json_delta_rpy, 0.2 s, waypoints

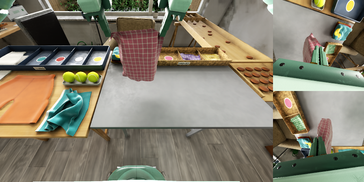R 604 -100 1075, 29 10 -95, -96 3 -29, 2. L 606 111 1073, 29 -9 -95, 96 3 29, 2. Base. Head 0 52. Camera 216 1 1206, 62 0 -78, 0 -100 0

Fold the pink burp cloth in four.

{"right": {"position": {"x": 0.5, "y": -1.1, "z": -0.4}, "grip": 0.05}, "left": {"position": {"x": 0.5, "y": -0.4, "z": -0.3}, "rotation": {"roll": 0.1, "pitch": 0.1, "yaw": 0.1}, "grip": 0.02}, "base": {"forward": 4.8, "left": -9.8, "turn_left": 0.0}, "head": {"pan": -0.1, "tilt": 0.0}}
